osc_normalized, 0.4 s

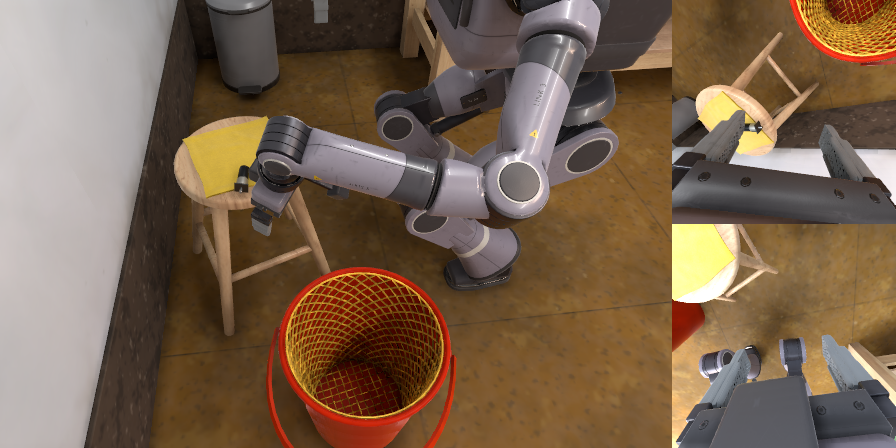R 363 -165 676, 0 0 -100, 0 -100 0, 94. L 482 327 577, 11 -39 -92, 54 80 -27, 94. Camera 448 881 1169, -8 -64 -76, -99 12 0

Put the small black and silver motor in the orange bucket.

[0.000, 0.000, 0.000, 0.000, 0.000, 0.000, -1.00, 0.243, -0.590, 0.036, 0.143, -0.103, -0.707, -1.00]
